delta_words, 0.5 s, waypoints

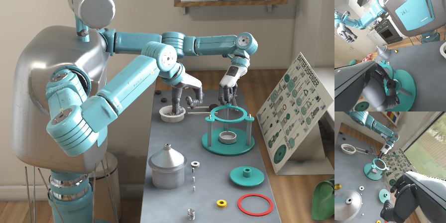R 40 592 1182, 0 100 0, 78 0 62, 13, tips 17 27 106, 17 67 108, 6 43 74. L 195 734 1526, 0 100 0, 56 0 83, 10, tips 17 -29 107, 18 -63 108, 6 -45 63. Base. Camera 865, -1 45 89, 100 3 0

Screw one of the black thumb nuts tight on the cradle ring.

R right 0 close 1t500500500i500500500m500500500 L down 1 away 1 ccw 16 open 3t500502500i500498500m500500500 B500500500
